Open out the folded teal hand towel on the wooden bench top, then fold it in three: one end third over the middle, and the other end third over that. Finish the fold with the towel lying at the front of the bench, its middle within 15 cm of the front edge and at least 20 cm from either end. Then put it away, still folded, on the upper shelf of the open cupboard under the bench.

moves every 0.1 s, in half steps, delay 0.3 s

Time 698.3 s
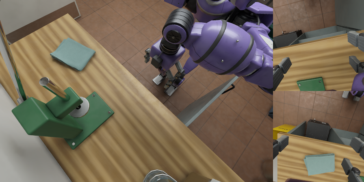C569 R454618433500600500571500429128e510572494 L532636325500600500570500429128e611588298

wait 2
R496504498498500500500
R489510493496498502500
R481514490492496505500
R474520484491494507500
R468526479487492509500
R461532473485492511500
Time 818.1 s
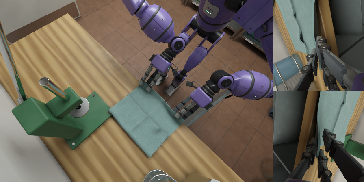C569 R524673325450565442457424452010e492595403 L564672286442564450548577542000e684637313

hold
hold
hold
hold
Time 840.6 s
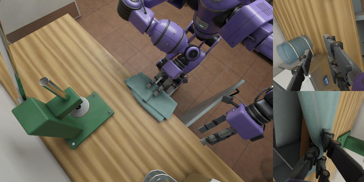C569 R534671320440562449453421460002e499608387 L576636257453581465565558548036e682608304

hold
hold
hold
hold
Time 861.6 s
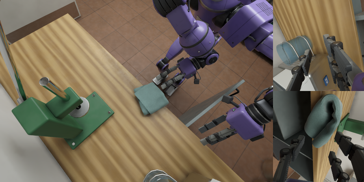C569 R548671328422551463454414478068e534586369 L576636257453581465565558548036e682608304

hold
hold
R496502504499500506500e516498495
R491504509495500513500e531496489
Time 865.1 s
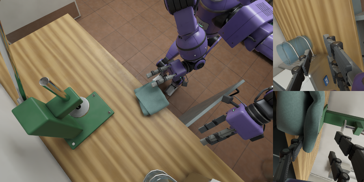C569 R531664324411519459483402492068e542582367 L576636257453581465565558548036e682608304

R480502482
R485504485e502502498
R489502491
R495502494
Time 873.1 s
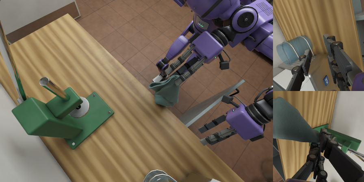C569 R543616310436562455449421464000e521561393 L576636257453581465565558548036e682608304

hold
hold
hold
hold
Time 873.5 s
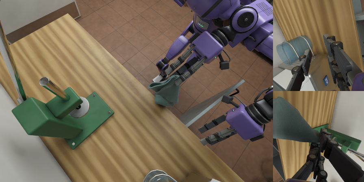C569 R543616310436562455449421464000e521561393 L576636257453581465565558548036e682608304

hold
hold
hold
hold
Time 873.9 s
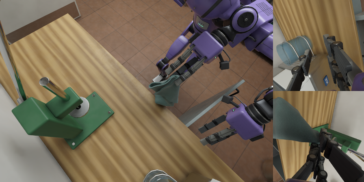C569 R543616310436562455449421464000e521561393 L576636257453581465565558548036e682608304

hold
hold
hold
hold
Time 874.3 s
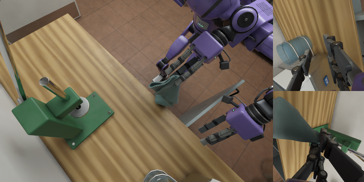C569 R543616310436562455449421464000e521561393 L576636257453581465565558548036e682608304

R509500505
R517500514502498498500
R530502525
R540506536504496496500
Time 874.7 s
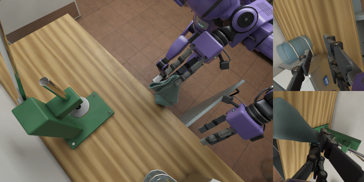C569 R543616310436562455449421464000e521561393 L576636257453581465565558548036e682608304

R548516540505496493500
R548528538505496493500
R541546530504494496500e511504487
R532560523504494496500e508512483
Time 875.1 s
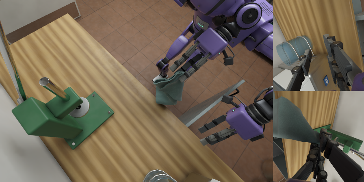C569 R550617317439565455448424462000e522559393 L576636257453581465565558548036e682608304

R526572516504494496500
R521580510502494498500
R517584508502494498500
R517582506502494498500
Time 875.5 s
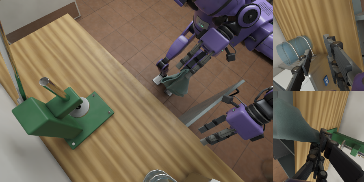C569 R559628323442568454447426458000e523562389 L576636257453581465565558548036e682608304

R514582501500494500500e511538465
R512582497498492502500e517540462
R507584493498492504500e515546462
R505584491496492504500e517550462
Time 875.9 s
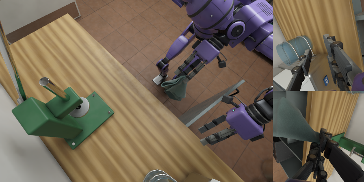C569 R562646325445569452448427455000e525571381 L576636257453581465565558548036e682608304

R505582487494492505500e521556462
R505580486493492507500e523552464
R502580482489490511500
R500578476485488513500
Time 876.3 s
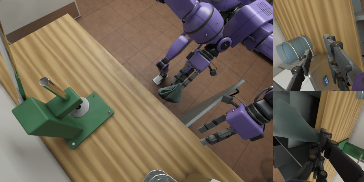C569 R564665323445566448453424455000e529581373 L576636257453581465565558548036e682608304

R497578470481488516500
R497576468479488516500
R499566472481488516500
R500554476483488514500
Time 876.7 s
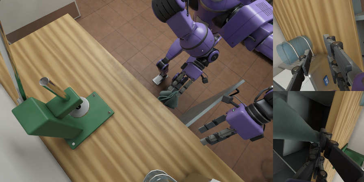C569 R564682318444556438462417459000e536596364 L576636257453581465565558548036e682608304

R498538482487492511500
R499526490493496507500e511534493
R500512496e502518498
Re498504500
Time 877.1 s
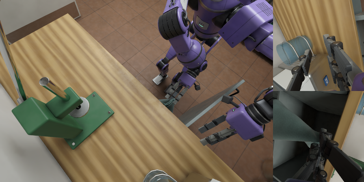C569 R564695313444542428474409467000e542606360 L576636257453581465565558548036e682608304

R500498498500498500500
hold
hold
hold
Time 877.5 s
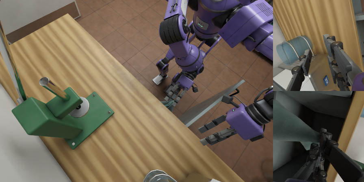C569 R564699311444538426477407470000e544611359 L576636257453581465565558548036e682608304

hold
hold
hold
hold
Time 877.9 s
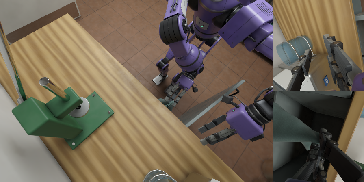C569 R564699311444538426477407470000e544611359 L576636257453581465565558548036e682608304

hold
hold
hold
hold
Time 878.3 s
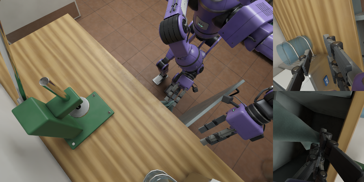C569 R564699311444538426477407470000e544611359 L576636257453581465565558548036e682608304

hold
hold
hold
hold
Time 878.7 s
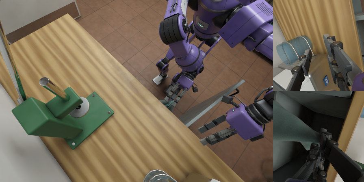C569 R564699311444538426477407470000e544611359 L576636257453581465565558548036e682608304

hold
hold
hold
hold
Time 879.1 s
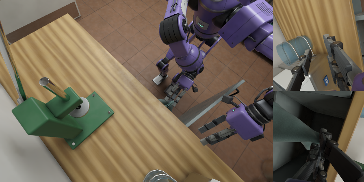C569 R564699311444538426477407470000e544611359 L576636257453581465565558548036e682608304

hold
hold
hold
hold
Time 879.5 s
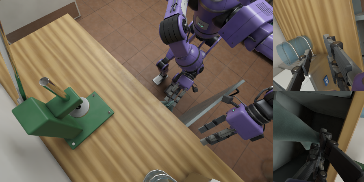C569 R564699311444538426477407470000e544611359 L576636257453581465565558548036e682608304

hold
hold
hold
hold
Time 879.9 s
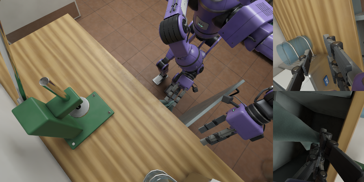C569 R564699311444538426477407470000e544611359 L576636257453581465565558548036e682608304

hold
hold
hold
hold
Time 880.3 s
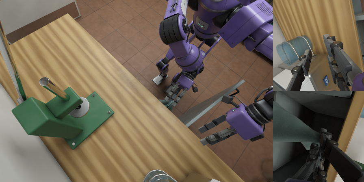C569 R564699311444538426477407470000e544611359 L576636257453581465565558548036e682608304

hold
hold
hold
hold
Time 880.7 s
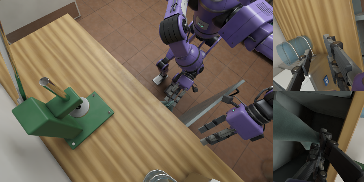C569 R564699311444538426477407470000e544611359 L576636257453581465565558548036e682608304

hold
hold
hold
hold
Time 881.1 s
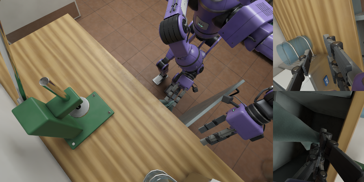C569 R564699311444538426477407470000e544611359 L576636257453581465565558548036e682608304

hold
hold
hold
hold
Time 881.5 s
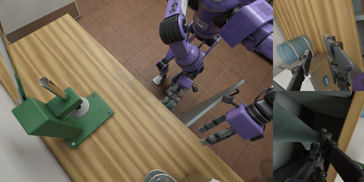C569 R564699311444538426477407470000e544611359 L576636257453581465565558548036e682608304

hold
hold
hold
hold
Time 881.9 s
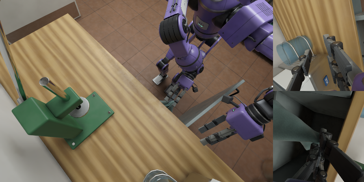C569 R564699311444538426477407470000e544611359 L576636257453581465565558548036e682608304

hold
hold
hold
hold
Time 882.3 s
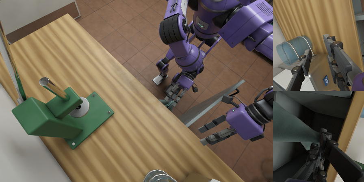C569 R564699311444538426477407470000e544611359 L576636257453581465565558548036e682608304

hold
hold
hold
hold
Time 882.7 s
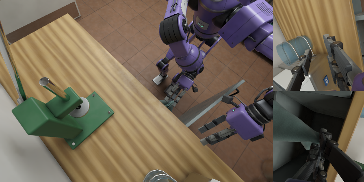C569 R564699311444538426477407470000e544611359 L576636257453581465565558548036e682608304

R495504494498500502500
R489510487
R480518476496500502500
R473526464496498502500
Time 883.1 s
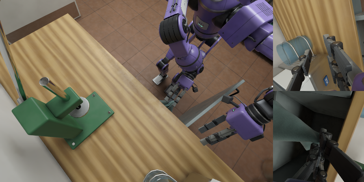C569 R564699311444537426478407471000e544611359 L576636257453581465565558548036e682608304

R470534457496498504500e488536503
R465536451494500505500e488546503
R463540449494498505500
R461540447494498505500
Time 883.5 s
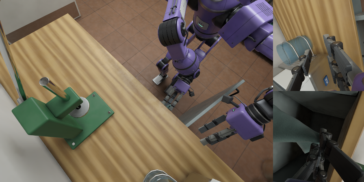C569 R559703305444534425479406473000e543614359 L576636257453581465565558548036e682608304

R461536447492498505500
R461538449494498505500
R461536449494500505500
R461530451492500505500
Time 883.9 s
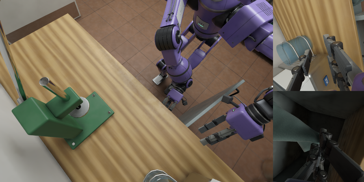C569 R550713292442528423483404478000e542626360 L576636257453581465565558548036e682608304

R458518456492500505500
R454502460493502507500
R450486464491506507500
R449478469489506507500
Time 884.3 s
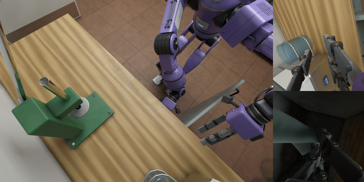C569 R542719282440522423486402483000e543634361 L576636257453581465565558548036e682608304

R447470471487508507500
R447470473489508507500
R452474476490508505500
R460478480490506505500
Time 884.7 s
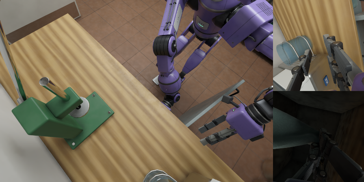C569 R531716274436513424491401491000e542639362 L576636257453581465565558548036e682608304

R472484484492504505500
R483488492
R492494497498502502500
hold
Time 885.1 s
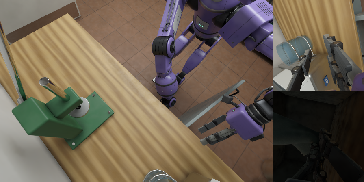C569 R521710269431504427495400499000e542642363 L576636257453581465565558548036e682608304

hold
hold
hold
hold
